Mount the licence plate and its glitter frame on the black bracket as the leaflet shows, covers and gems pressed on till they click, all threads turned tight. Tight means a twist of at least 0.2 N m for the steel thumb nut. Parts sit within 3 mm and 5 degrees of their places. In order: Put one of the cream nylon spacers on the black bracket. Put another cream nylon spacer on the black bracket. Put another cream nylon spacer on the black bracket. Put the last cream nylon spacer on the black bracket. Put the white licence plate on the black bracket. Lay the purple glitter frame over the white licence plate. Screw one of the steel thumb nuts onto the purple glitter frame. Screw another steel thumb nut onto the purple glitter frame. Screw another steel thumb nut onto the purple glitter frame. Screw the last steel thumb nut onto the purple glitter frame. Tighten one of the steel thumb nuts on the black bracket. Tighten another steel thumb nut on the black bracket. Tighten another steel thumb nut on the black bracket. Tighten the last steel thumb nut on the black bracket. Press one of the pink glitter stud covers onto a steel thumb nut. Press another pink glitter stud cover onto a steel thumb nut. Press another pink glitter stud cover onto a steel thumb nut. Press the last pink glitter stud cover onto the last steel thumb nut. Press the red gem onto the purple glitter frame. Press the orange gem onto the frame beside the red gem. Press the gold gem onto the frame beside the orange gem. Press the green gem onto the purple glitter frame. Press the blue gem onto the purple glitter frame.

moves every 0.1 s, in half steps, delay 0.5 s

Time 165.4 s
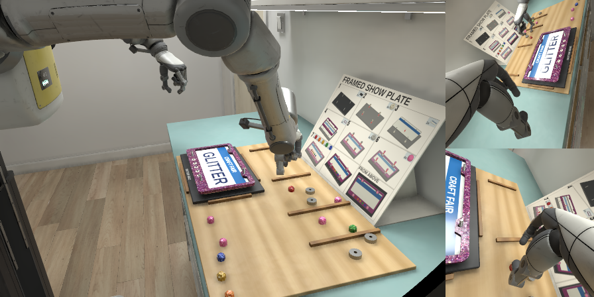C523 R535608460499600500543500590019t516526622i517575624m507547580r489544571e496502376 L451573557500600500416500554018t516473622i517425624m507453580r489457572e350497595

R534510484500538497500
R528520486499530498500
R522534489499520498500
R512532492500512497500
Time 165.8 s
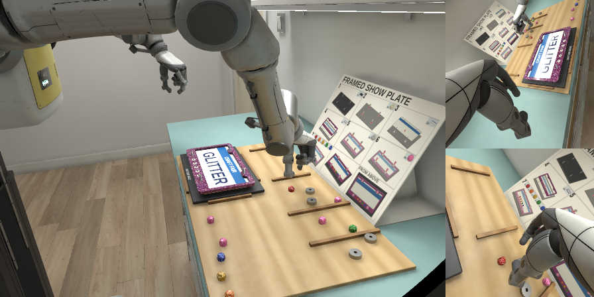C523 R543609456500600500566500575019t516526622i517575624m507547580r489544571e496500378 L451573557500600500416500554018t516473622i517425624m507453580r489457572e350497595

R503516495
hold
hold
hold
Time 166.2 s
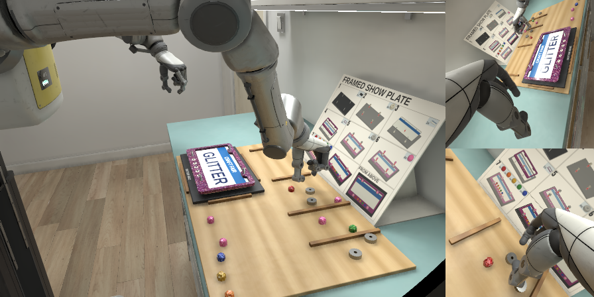C523 R550613454500600501582500557019t516526622i517575624m507547580r489544571e496501382 L451573557500600500416500554018t516473622i517425624m507453580r489457572e350497595

R499510498
R500520500
R497524500
R499522498
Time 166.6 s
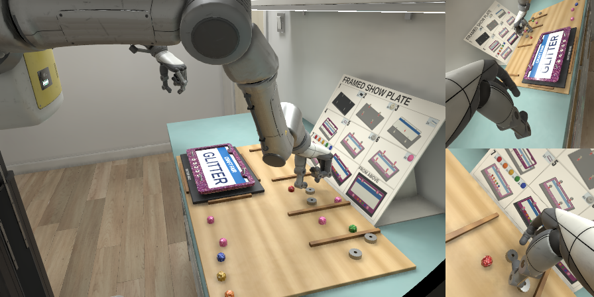C523 R551616453501600501584499553019t516526622i517575624m507547580r489544571e496506383 L451573557500600500416500554018t516473622i517425624m507453580r489457572e350497595

R499516498500500500500
R497508497
R497502497
hold
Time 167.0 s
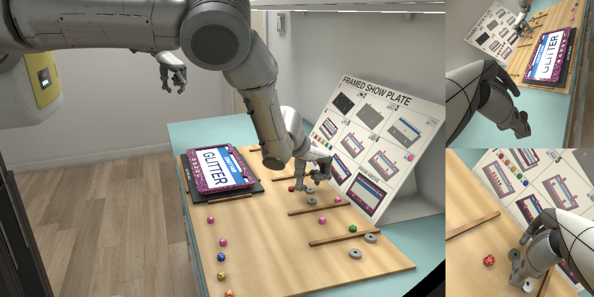C523 R551619453501600500584499554019t516526622i517575624m507547580r489544571e496508383 L451573557500600500416500554018t516473622i517425624m507453580r489457572e350497595

hold
Rt500503500i500497500
Rt501505500i501495500
hold
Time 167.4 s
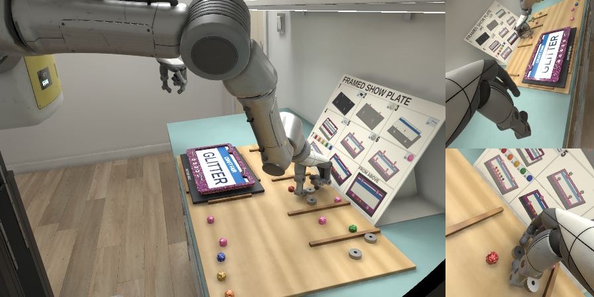C523 R551622453501600500584499554019t516526622i517575624m507547580r489544571e496512384 L451573557500600500416500554018t516473622i517425624m507453580r489457572e350497595

Rt501505500i501495500
Rt501505500i500495500
Rt501505500i500495500
Rt500501500i500499500
Rt500503499i501496498m500500499r500500499
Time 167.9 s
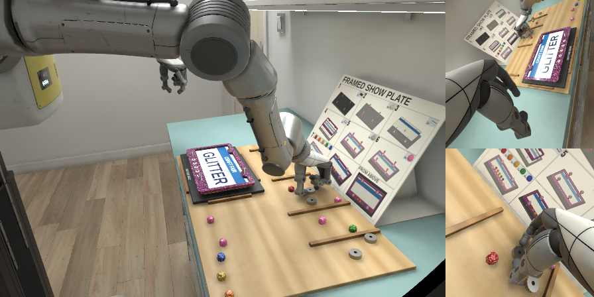C523 R551622453501600500584499554015t516529622i518573624m507547580r489544571e496512384 L451573557500600500416500554018t516473622i517425624m507453580r489457572e350497595

Rt500506498i501493497m500500496r500500497
Rt500506498
Rt500506498i501493498m500500497r500500497
Rt500506498m500500497r500500497
Rt500506498m500500497r500500497
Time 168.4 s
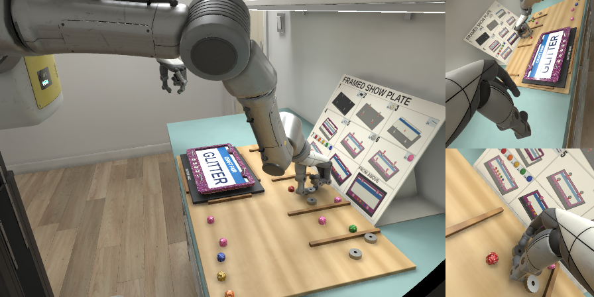C523 R551622453501600500584499554010t517533623i518571624m507547580r489544571e496512384 L451573557500600500416500554018t516473622i517425624m507453580r489457572e350497595

Rt500506498m500500497r500500497
Rt500506499m500500497r500501497
R499496498e501496510
R499490498t500506499m500500497r500501497e501488510
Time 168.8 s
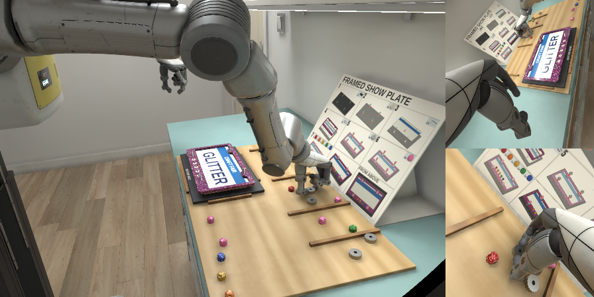C523 R551623453501600500584499554009t517534622i518570623m507547576r489544568e496512384 L451573557500600500416500554018t516473622i517425624m507453580r489457572e350497595

R496472501e502472509
R493450504
R480442520t500506498m500501498r500502499
R459446544e502460514
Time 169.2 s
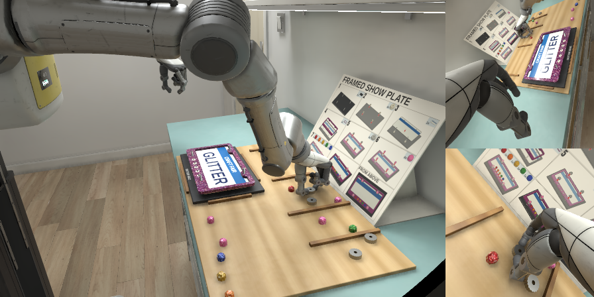C523 R551623453501600500584499554009t517534622i518570623m507547572r489544564e496512384 L451573557500600500416500554018t516473622i517425624m507453580r489457572e350497595

R442462564e500482527
R434478574
R433486575
R431490576
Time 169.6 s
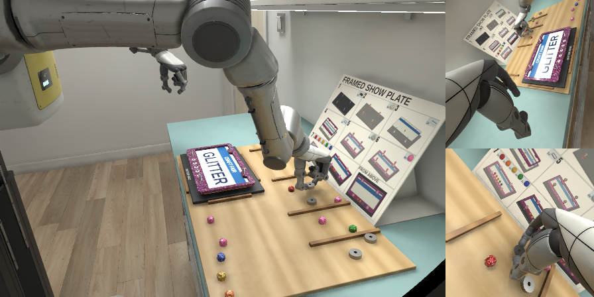C523 R550617454501600500584499554009t517534622i518570623m507547569r489545561e496506384 L451573557499600500416500554018t516473622i517425624m507453580r489457572e350497595

R431490576t500506498e494494566
R431490573e491490572
R431490573t500506498e488494574
R433488575t500506498e485498574
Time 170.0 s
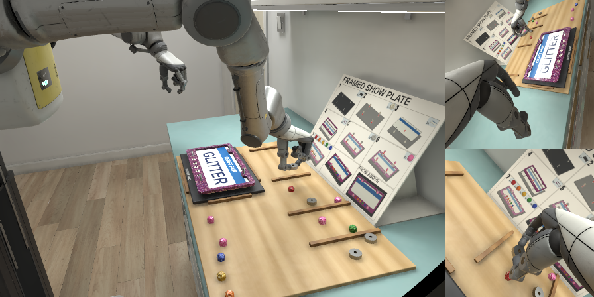C523 R539609467501600500584499554009t517534622i518570623m507548568r489547560e497499389 L451573557500600500416500554018t516473622i517425624m507453580r489457572e350497595

R433488575t500506498e483498571
R433490575t500506498e480498571
R433490575t500506498
R433488575t500506498e481524557
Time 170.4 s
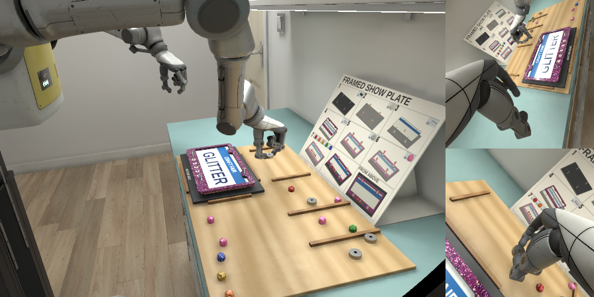C523 R525607483501600500584499554009t517534622i518570623m507548568r489547560e495498403 L451573557500600500416500554018t516473622i517425624m507453580r489457572e350497595

R442498561t500506498
R458510543t500506498
R476514524t500506498
Rt500506498
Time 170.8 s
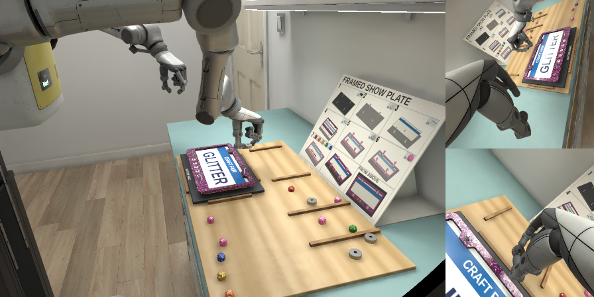C523 R510605500501600500584499554009t517534622i518570623m507548568r489547560e492497418 L451573557499600500416500554018t516473622i517425624m507453580r489457572e350497595

R497500500t500506498
Rt500506498
Rt500506498
R499500498t500506498
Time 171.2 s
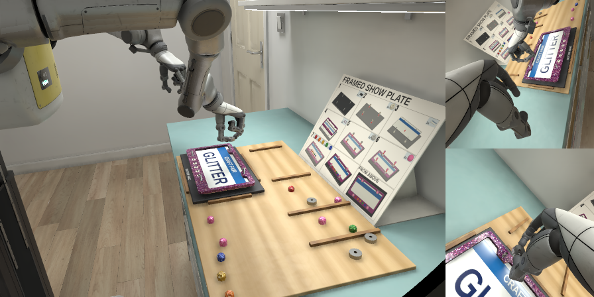C523 R498605514501600500584499554009t517534622i518570623m507548568r489547560e488502428 L451573557500600500416500554018t516473622i517425624m507453580r489457572e350497596

R499508498t500506498
R500512497t500506498
R500512497t500506499
R497510497t500506499
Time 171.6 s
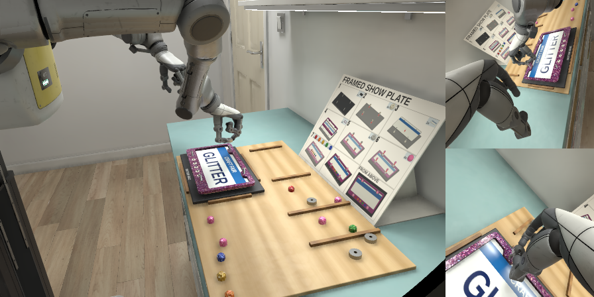C523 R497607515501600500584499554009t517534622i518570623m507548568r489547560e487503430 L451573557500600500416500554018t516473622i517425624m507453580r489457572e350497595

R496508498t500506498
R499506498t500506498e500520494
R499504498t500506498e502526490
R500504497t500506498e502522487
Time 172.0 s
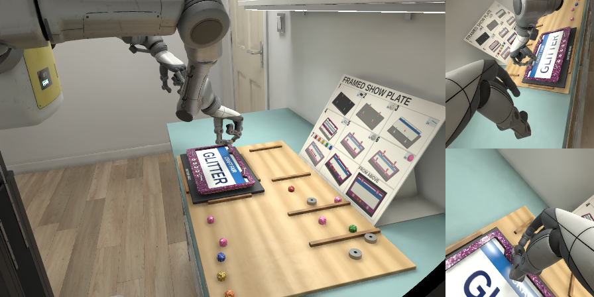C523 R498609515501600500584499554009t517534621i518570623m507548568r489547560e487505430 L451573557500600500416500554018t516473622i517425624m507453580r489457572e350497595

Rt500506498e500512494
Rt500506498
R497498497t500506498
Rt500506498
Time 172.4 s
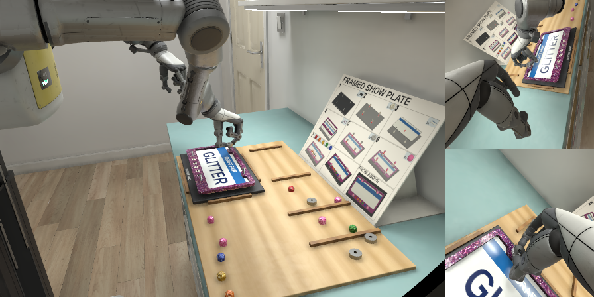C523 R497611515501600500584499554009t517534622i518570623m507548568r489547560e487508429 L451573557500600500416500554018t516473622i517425624m507453580r489457572e350497596

Rt500506499
Rt500506499
R499502498t500506498
R499506498t500506498
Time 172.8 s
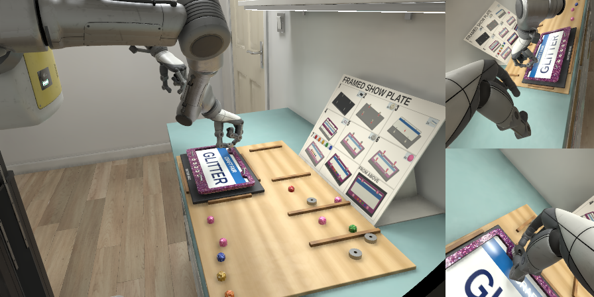C523 R498611515501600500584499554009t517534622i518570623m507548568r489547560e487511428 L451573557500600500416500554018t516473622i517425624m507453580r489457572e350497595

R497508497t500506498
R497506497t500505499i501495499
R499504498t500502500i500498500
R499502498t500499500i500500499
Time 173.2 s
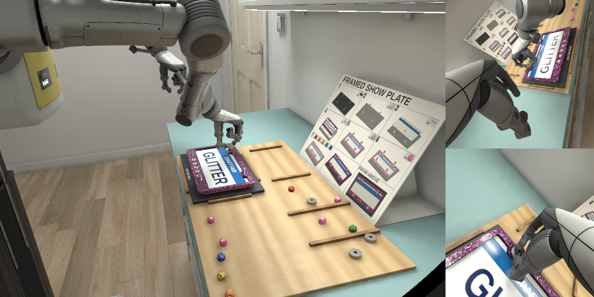C523 R498611515501600500584499554009t517534622i518570623m507548568r489547560e487511428 L451573557500600500416500554018t516473622i517425624m507453580r489457572e350497595

R499502498501500502500i500500499
R502504499500500503500t500499500i500501500
R519502494t500499500i500501500
R532498491t500498500i500503500
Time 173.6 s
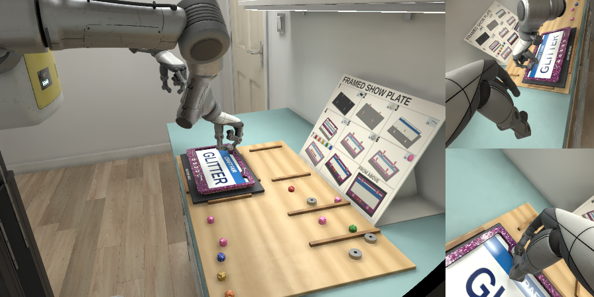C523 R498613515501600500584499554009t517534622i518570624m507548568r489547560e487512428 L451573557500600500416500554018t516473622i517425624m507453580r489457572e350497595

R522498504t500500499i500501500e495496510
R503498521
R489496533t501506499
R481496536t502510498
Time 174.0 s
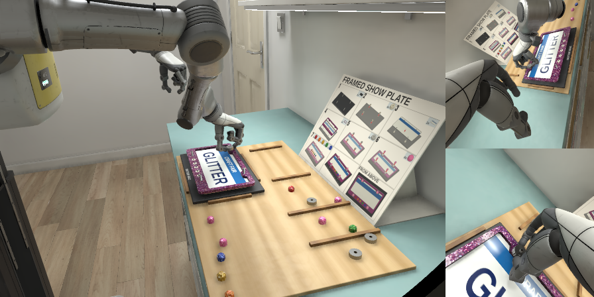C523 R498614515500600500584500554012t517531622i518571623m507548568r489547560e487513428 L451573557500600500416500554018t516473622i517425624m507453580r489457572e350497595

R465496509t503514498
R453496477t503514497
R469498458t501503500m500499503r500499502e513494475
R496498459t499497501i499501500m500499506r500498505e511490479
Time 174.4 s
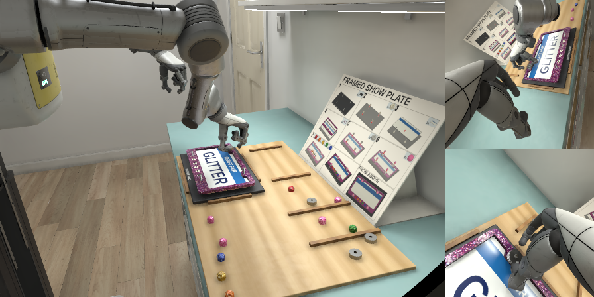C523 R501615517499600500584501554024t515520623i518573623m507548568r489547560e486513429 L451573557500600500416500554018t516473622i517425624m507453580r489457572e350497596

R511500458t499495502m500499507r500499506
R521500457t499496501i499494499m500500505r500499505
R534500484i500488497m500500503
R546500519i501489498r500499501
